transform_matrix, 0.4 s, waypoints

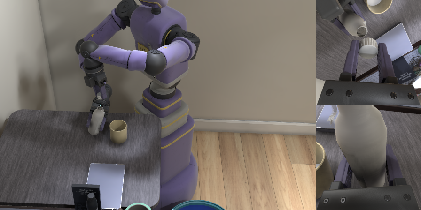R 437 73 70, 76 64 -11, 64 -72 26, 41. L 404 77 211, -3 21 -98, -4 98 22, 25. Camera 1087 1039 1211, -53 -52 -67, -72 69 3
right matrix: -0.084 0.640 0.764 0.437 0.273 -0.722 0.636 0.073 0.958 0.262 -0.114 0.070; gripper: 0.041
left matrix: -0.998 -0.043 -0.034 0.404 -0.049 0.976 0.214 0.077 0.024 0.215 -0.976 0.211; gripper: 0.025

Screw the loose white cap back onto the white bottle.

right matrix: 0.034 0.578 0.815 0.422 0.148 -0.810 0.568 0.058 0.988 0.102 -0.113 0.068; gripper: 0.032
left matrix: -0.827 -0.558 -0.076 0.402 -0.563 0.820 0.103 0.060 0.004 0.128 -0.992 0.209; gripper: 0.000
